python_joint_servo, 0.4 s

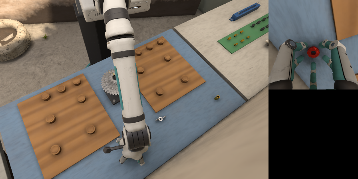R joints 6 68 58 0 54 -125, 750 -70 21, 0 0 -100, -49 87 0, 62, tips 0 -39 147, 37 -12 147, 23 31 147, -23 32 147, -38 -12 147. Torso joints 746. Base. Camera 850 -138 770, -43 20 -88, 33 94 5
arm.servo_j([0.104, 1.185, 1.017, 0.004, 0.938, -2.190])
arm.gripper.move(0.062)
arm.move_thumb(0.000, -0.039, 0.147)
arm.move_index(0.037, -0.012, 0.147)
arm.move_middle(0.023, 0.031, 0.147)
arm.move_ring(-0.023, 0.032, 0.147)
arm.move_little(-0.038, -0.012, 0.147)
torso.move(0.746)
base.move(0.000, 0.000, 0.000)

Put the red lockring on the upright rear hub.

arm.servo_j([0.103, 1.208, 1.006, 0.004, 0.925, -2.190])
arm.gripper.move(0.024)
arm.move_thumb(0.000, -0.025, 0.147)
arm.move_index(0.023, -0.007, 0.147)
arm.move_middle(0.015, 0.020, 0.147)
arm.move_ring(-0.014, 0.020, 0.147)
arm.move_little(-0.024, -0.007, 0.147)
